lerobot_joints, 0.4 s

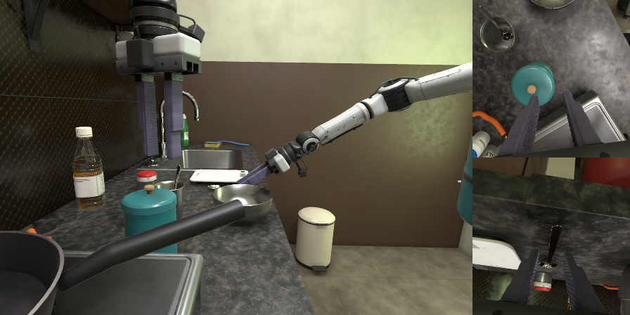R joints 79 26 -115 71 -108 5 -161, 671 -34 23, 58 58 -57, -71 71 0, 38. L joints -45 134 37 90 121 -75 136, 490 340 210, 0 0 -100, -94 -34 0, 38. Torso joints 381. Camera 125 527 281, 70 -68 -20, -70 -72 2
{"right_j1.pos": 79.5, "right_j2.pos": 25.8, "right_j3.pos": -114.6, "right_j4.pos": 70.7, "right_j5.pos": -107.6, "right_j6.pos": 4.6, "right_j7.pos": -161.2, "right_grip.pos": 30, "left_j1.pos": -44.5, "left_j2.pos": 134.5, "left_j3.pos": 37.3, "left_j4.pos": 90.2, "left_j5.pos": 121.1, "left_j6.pos": -75.3, "left_j7.pos": 136.3, "left_grip.pos": 29, "t1.pos": 380.6}

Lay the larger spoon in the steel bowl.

{"right_j1.pos": 81.0, "right_j2.pos": 23.6, "right_j3.pos": -118.4, "right_j4.pos": 68.6, "right_j5.pos": -105.6, "right_j6.pos": 2.4, "right_j7.pos": -159.9, "right_grip.pos": 30, "left_j1.pos": -44.6, "left_j2.pos": 134.4, "left_j3.pos": 37.3, "left_j4.pos": 90.2, "left_j5.pos": 121.1, "left_j6.pos": -75.3, "left_j7.pos": 136.2, "left_grip.pos": 29, "t1.pos": 380.9}
